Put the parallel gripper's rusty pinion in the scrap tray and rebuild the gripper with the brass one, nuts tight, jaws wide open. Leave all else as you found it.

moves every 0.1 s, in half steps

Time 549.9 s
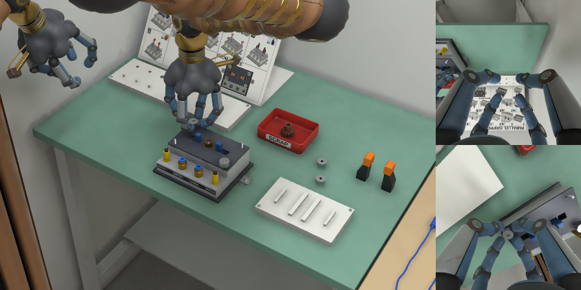C541 R487755564501600500460500408029t500476679i524499679m500525679r475500679e540637488 L417720570526588538406533488050t500535679i535500679m500465679r466500679e345678455

R498498498500452502500e501484512
R498502498500478500500
R500504496
hold
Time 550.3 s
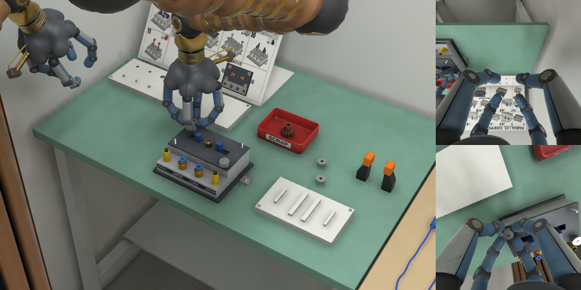C541 R487756564501600499481499402029t500476679i524499679m500525679r475500679e539635490 L417720570526588538406533488050t500535679i535500679m500465679r466500679e345678455

R500500496
hold
R498500498
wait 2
R500498498t500505500i496501500m500496500r504500500
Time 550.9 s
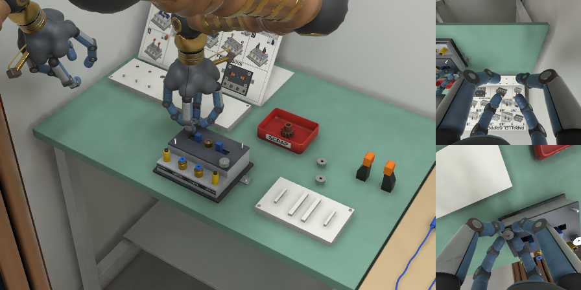C541 R486756564501600499481499402029t500476679i524499679m500525679r475500679e539635490 L417720570526588538406533488050t500535679i535500679m500465679r466500679e345678455

Ri495501500m500495500r505500500
Rt500505500m500495500r505500500
Rt500501499i499500499m500499499r501500499
Rt500505497i494500496m500494496r507500496
Rt500510494i487500492m500487492r514500492
